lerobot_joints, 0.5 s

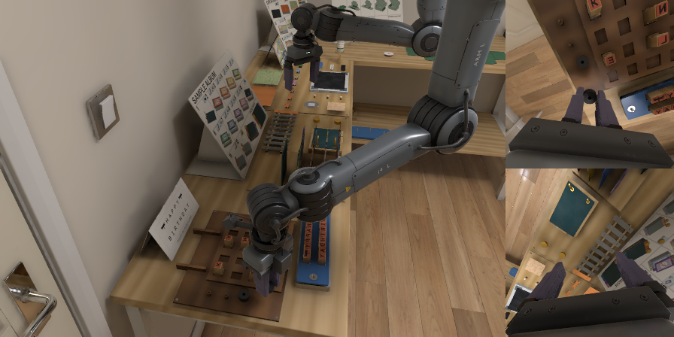R joints -15 4 -1 117 15 -102 32, 340 -272 210, 0 0 -100, 71 71 0, 94. L joints -6 -2 34 86 -8 -80 122, 326 442 69, 0 0 -100, -53 -85 0, 24. Torso joints 771. Base. Camera 238 953 735, 18 -79 -58, -98 -20 -2
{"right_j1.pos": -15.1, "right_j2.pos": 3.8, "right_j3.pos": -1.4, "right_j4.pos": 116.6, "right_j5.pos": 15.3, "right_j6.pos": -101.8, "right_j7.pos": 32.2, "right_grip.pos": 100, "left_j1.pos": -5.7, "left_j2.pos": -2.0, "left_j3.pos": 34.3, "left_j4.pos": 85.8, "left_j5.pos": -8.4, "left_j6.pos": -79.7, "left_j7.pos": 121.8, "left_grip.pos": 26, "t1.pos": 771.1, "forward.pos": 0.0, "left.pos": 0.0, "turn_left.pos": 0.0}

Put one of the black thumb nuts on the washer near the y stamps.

{"right_j1.pos": -15.1, "right_j2.pos": 3.7, "right_j3.pos": -1.5, "right_j4.pos": 116.5, "right_j5.pos": 15.4, "right_j6.pos": -101.6, "right_j7.pos": 32.2, "right_grip.pos": 100, "left_j1.pos": -13.9, "left_j2.pos": -8.0, "left_j3.pos": 32.3, "left_j4.pos": 94.8, "left_j5.pos": -3.9, "left_j6.pos": -78.6, "left_j7.pos": 130.8, "left_grip.pos": 0, "t1.pos": 771.7, "forward.pos": -0.1, "left.pos": 0.0, "turn_left.pos": 0.0}
